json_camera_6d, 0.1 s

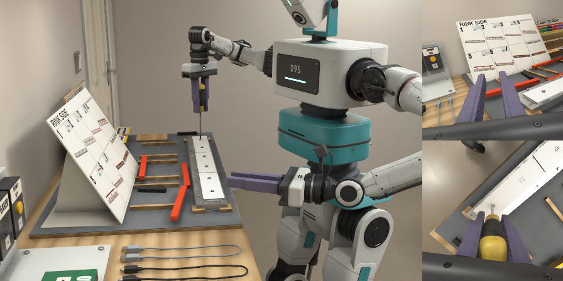R -38 -115 1727, 1 96 28, -72 21 -66, 29. L 54 90 1115, -94 -8 33, 34 -27 90, 24. Base. Camera 531, -1 -96 -28
{"right": {"position": [-0.038, -0.115, 1.727], "rotation": [0.693, 0.194, -0.695, -0.721, 0.206, -0.662], "gripper": 0.029}, "left": {"position": [0.054, 0.090, 1.115], "rotation": [-0.016, -0.960, -0.281, 0.338, -0.270, 0.902], "gripper": 0.024}, "base": [0.000, 0.000, 0.000]}

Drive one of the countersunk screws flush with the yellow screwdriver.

{"right": {"position": [-0.038, -0.115, 1.728], "rotation": [0.939, 0.085, -0.334, -0.344, 0.271, -0.899], "gripper": 0.019}, "left": {"position": [0.054, 0.090, 1.115], "rotation": [-0.014, -0.960, -0.280, 0.338, -0.268, 0.902], "gripper": 0.024}, "base": [0.000, 0.000, 0.000]}
